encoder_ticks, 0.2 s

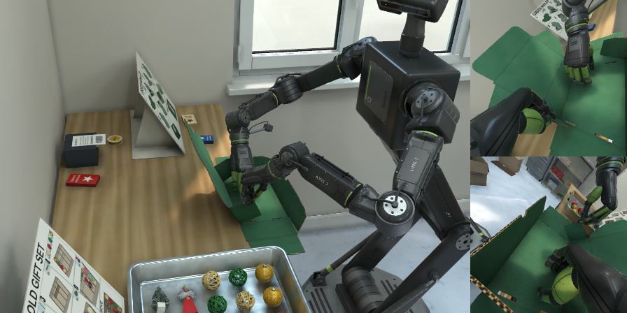R joints 50 31 -62 82 85 -65 -53, 473 -73 818, 0 0 -100, 1 100 0, 43, tips 15 17 125, 21 75 126, 3 75 125, -13 76 122, -28 78 110. L joints 46 43 -55 109 50 -62 16, 491 116 899, 5 -4 -100, -77 63 -7, 0, tips 14 -51 122, 22 -52 126, 4 -52 125, -12 -51 121, -28 -53 109. Torso joints 443. Base. Camera 806 1357 1791, -17 -85 -51, -98 19 2
2614,2398,1344,2983,3014,1310,1440,43,15,17,125,21,75,126,3,75,125,-13,76,122,-28,78,110,2572,2535,1424,3289,2622,1346,2230,0,14,-51,122,22,-52,126,4,-52,125,-12,-51,121,-28,-53,109,443,0,0,2048

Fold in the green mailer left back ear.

2603,2396,1340,2971,3013,1317,1425,42,14,18,125,21,77,126,3,75,125,-13,76,121,-28,77,110,2562,2540,1422,3300,2615,1348,2237,0,20,-79,104,19,-32,116,5,-42,120,-12,-51,121,-27,-54,109,442,0,0,2048
